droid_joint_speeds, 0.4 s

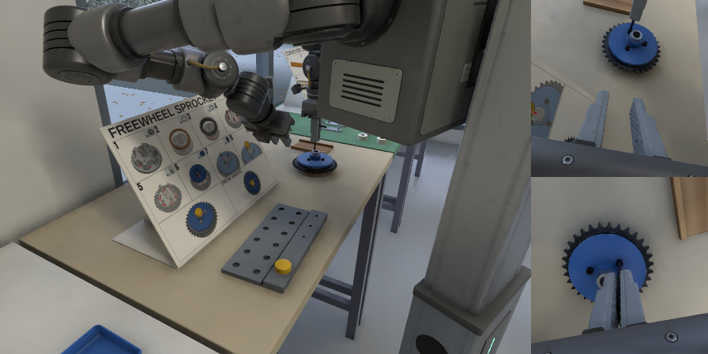R joints 88 22 -110 113 -71 -9 162, 435 -153 976, -1 1 -100, 30 -95 -1, 5. L joints 78 35 -112 136 -23 -39 -91, 374 38 1030, 24 -66 -71, -94 -34 0, 24. Torso joints 875. Base. Camera -264 600 1358, 70 -56 -45, -63 -78 0

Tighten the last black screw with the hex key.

[0.12, -0.03, -0.08, 0.05, 0.07, 0.07, -1.02, 1.00, 0.02, 0.00, 0.00, 0.02, -0.01, 0.00, 0.03, 0.78, -0.007, 0.000, 0.000, 0.000]
